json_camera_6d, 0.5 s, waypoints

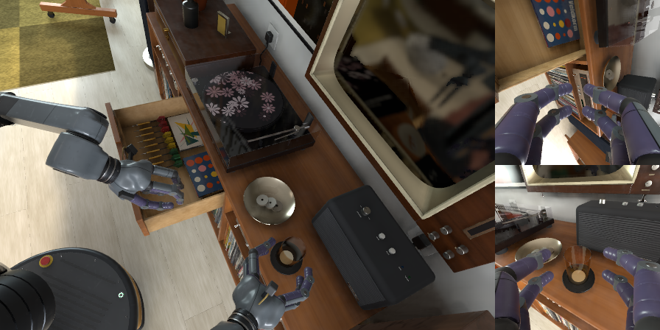R 93 242 699, 53 -39 75, 77 58 -25, 89, tips 22 -54 176, 22 54 176, -22 54 176, -22 -54 176. L -201 82 763, 57 37 73, 81 -38 -44, 18, tips 22 19 176, 22 -18 175, -22 -18 175, -22 18 176. Camera 965, 14 -53 -84
{"right": {"position": [0.093, 0.242, 0.699], "rotation": [0.337, -0.717, -0.610, 0.775, 0.579, -0.253], "gripper": 0.089, "thumb": [0.022, -0.054, 0.176], "index": [0.022, 0.054, 0.176], "middle": [-0.022, 0.054, 0.176], "ring": [-0.022, -0.054, 0.176]}, "left": {"position": [-0.201, 0.082, 0.763], "rotation": [-0.117, -0.845, 0.522, 0.812, -0.384, -0.440], "gripper": 0.018, "thumb": [0.022, 0.019, 0.176], "index": [0.022, -0.018, 0.175], "middle": [-0.022, -0.018, 0.175], "ring": [-0.022, 0.018, 0.176]}}

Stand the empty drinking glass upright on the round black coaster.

{"right": {"position": [0.079, 0.238, 0.644], "rotation": [0.337, -0.715, -0.612, 0.775, 0.580, -0.251], "gripper": 0.090, "thumb": [0.022, -0.054, 0.176], "index": [0.022, 0.054, 0.176], "middle": [-0.022, 0.055, 0.176], "ring": [-0.022, -0.054, 0.176]}, "left": {"position": [-0.201, 0.082, 0.763], "rotation": [-0.117, -0.845, 0.522, 0.812, -0.384, -0.439], "gripper": 0.018, "thumb": [0.022, 0.018, 0.176], "index": [0.022, -0.019, 0.175], "middle": [-0.022, -0.019, 0.175], "ring": [-0.022, 0.018, 0.176]}}
